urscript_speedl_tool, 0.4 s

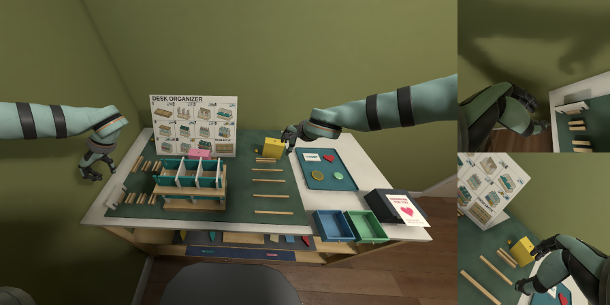R 210 398 403, -9 100 0, 4 0 100, 50, tips 13 8 105, 18 70 106, 3 70 106. L -405 411 291, 0 100 0, 87 0 49, 25, tips 13 -20 104, 18 -58 105, 3 -58 105. Base. Camera 1419, 0 73 68, 100 0 0

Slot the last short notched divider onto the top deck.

speedl(in_tool([0.001, 0.000, 0.000, 0.00, 0.00, 0.00]), a=5) # right
rq_move(97) # right
set_thumb([0.000, 0.000, 0.000]) # right
set_index([0.000, 0.000, 0.000]) # right
set_middle([0.000, 0.000, 0.000]) # right
speedl(in_tool([0.037, -0.064, 0.064, -0.01, 0.00, 0.72]), a=5) # left
rq_move(176) # left
set_thumb([0.000, 0.000, 0.000]) # left
set_index([0.000, 0.000, 0.000]) # left
set_middle([0.000, 0.000, 0.000]) # left
set_base([0.000, 0.000, 0.000])
